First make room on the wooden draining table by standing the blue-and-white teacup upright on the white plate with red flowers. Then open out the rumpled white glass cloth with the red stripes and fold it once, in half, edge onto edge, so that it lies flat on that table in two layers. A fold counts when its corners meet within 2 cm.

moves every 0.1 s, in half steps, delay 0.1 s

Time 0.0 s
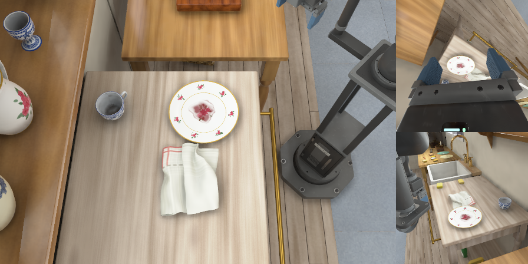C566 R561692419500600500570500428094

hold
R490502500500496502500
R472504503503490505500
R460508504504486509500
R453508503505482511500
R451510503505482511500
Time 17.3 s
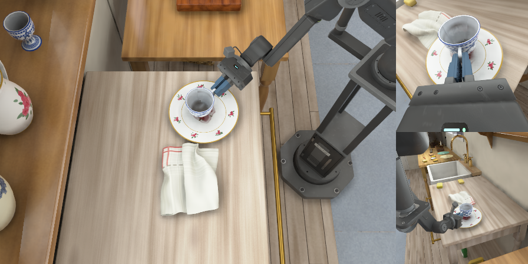C566 R508746390429532438434500575006

R510510500
R506510501
R504508499
R502508500
R500506500
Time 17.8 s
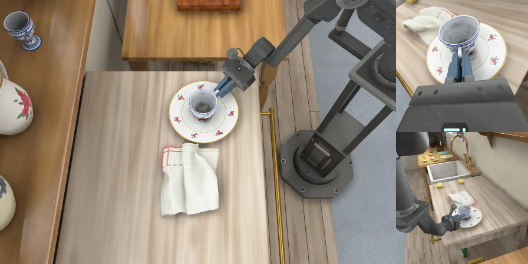C566 R509748390429532437434500575006

R500504500
R500504500
R500504500
R500502500
R500502500
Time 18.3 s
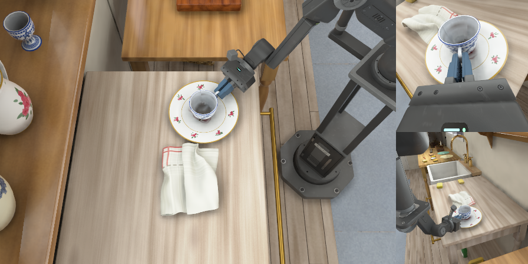C566 R509749390429532437434500575006

hold
hold
hold
R500500500500500500525
hold
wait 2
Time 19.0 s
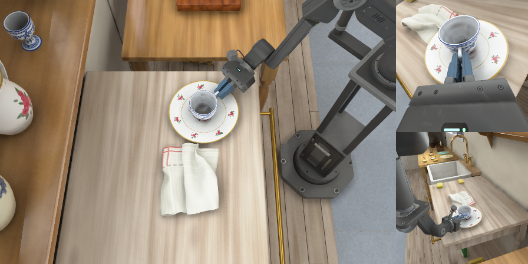C566 R509750390429532437434500575011

hold
hold
hold
hold
R505496503502500500508
R514492505505498497500
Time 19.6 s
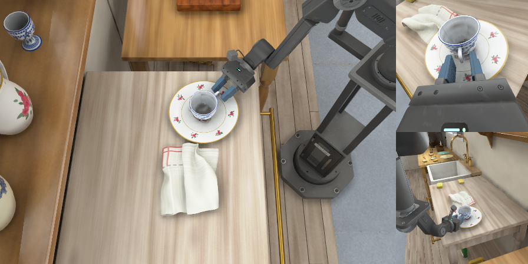C566 R509749390429532437434500575031

R520488507505496497512
R520488507505496495500
R518488508504498493515
R514488507504500493500
R508488508504502493504
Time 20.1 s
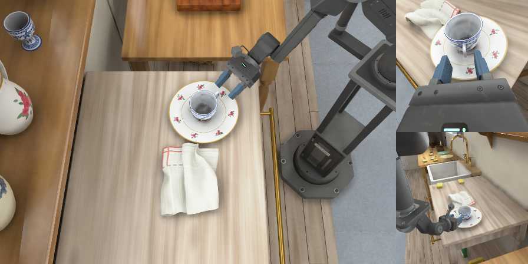C566 R514746392432538437432500573047

R504486507504502493500
R500486508502506493504
R496486507501508494500
R489484507500510492505
R483480506498512492500
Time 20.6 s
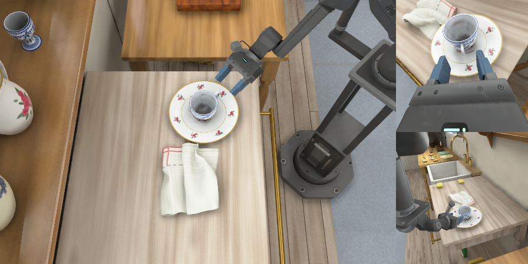C566 R514743394432544441436503577059

R479478505496516491504
R476474502493518489500
R473468500491520490504
R470466497489522488500
R468464495487522489504
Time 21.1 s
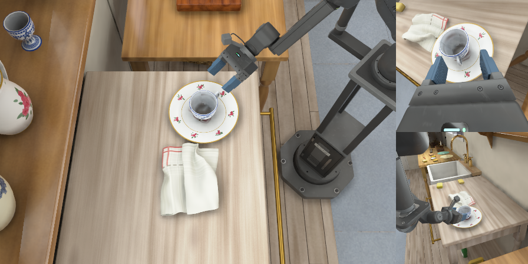C566 R508736395428547450449513585068

R468462493485524487500
R469462491483526488505
R471462491481526488500
R472462488479528489504
R472464488479528489500
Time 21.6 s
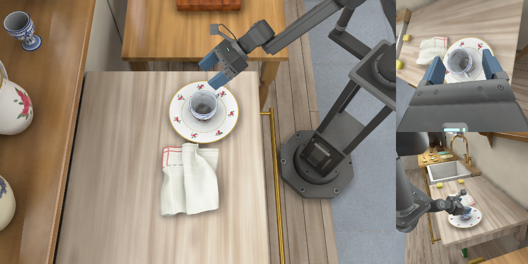C566 R500726393423549459472531591081

R476466487476526487504
R478468487476526487500
R480472486478526487504
R483480488478526487500
R485484489478524487505
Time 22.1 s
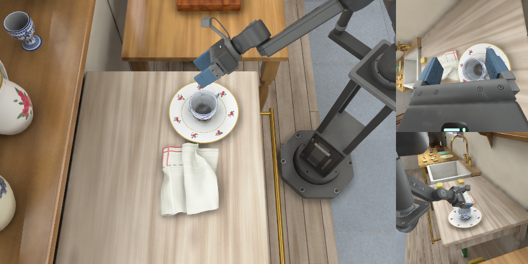C566 R494718389420551469499552586089

R489488488478524487500
R494492491485518489500
R497496495493508496500
hold
hold
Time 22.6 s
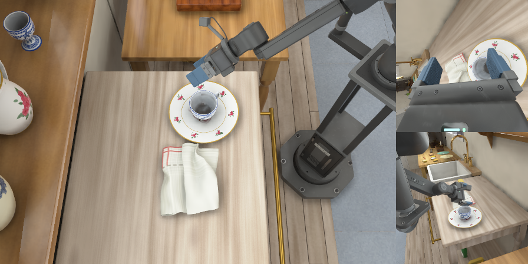C566 R492716387420553473516562577094

R497498495493510496500
R493494489483520490500
R492492485478524487500
R494492485478524487500
R496494484478524487500
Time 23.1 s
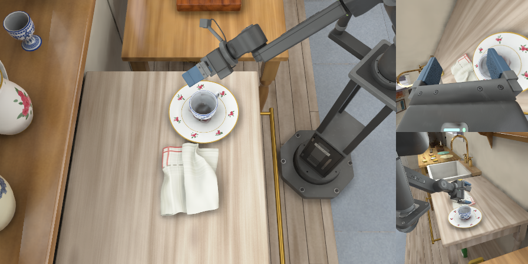C566 R491714385420556478530569566094

R496496484480524486500
R498496484480526484500
R498496484478526487500
R500496482478524487500
R502498481478524487500
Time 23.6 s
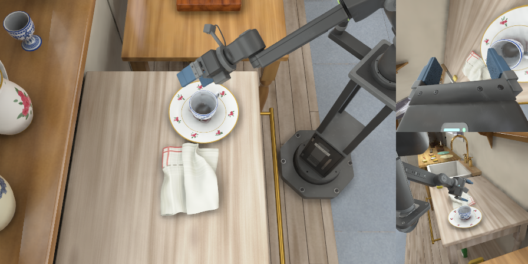C566 R490713381424563484552574542094

R504500481478526487500
R504500481480526486500
R506500480480526486500
R507498478478526487500
R507500478480526486500
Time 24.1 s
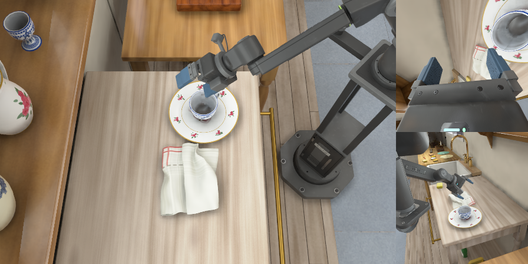C566 R491713375429569489568572513094

R507500478480526486500
R508500475481526488500
R510498475481526488500
R512500474480526486500
R512502472480528484500
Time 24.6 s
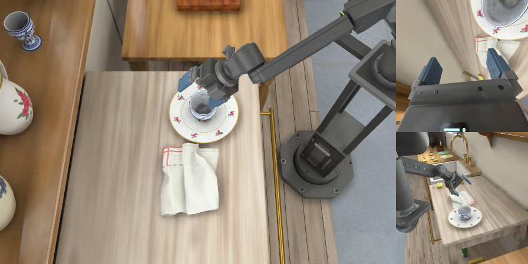C566 R493713369435575492575563483094

R514506472482528484500
R515510470482528484500
R515510470482528484500
R517512469484530483500
R519512469486530483500
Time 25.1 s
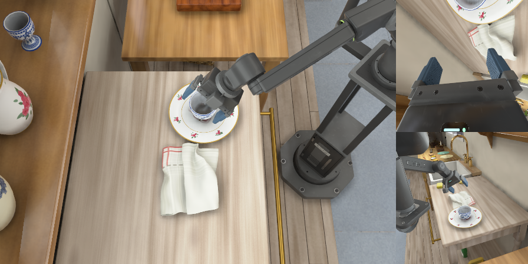C566 R497715361445583494575547453094

R521514468486530483500
R523516468486528483500
R523516468486528483500
R523516468488528482500
R524514470489528482500
